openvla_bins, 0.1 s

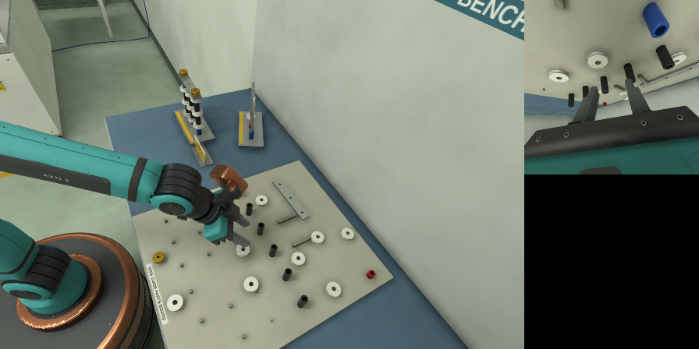R -44 145 695, 55 52 66, -5 -76 64, 45. Base. Camera 701, 10 -65 -75

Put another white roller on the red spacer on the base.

127 129 128 128 128 128 104 128 128 128
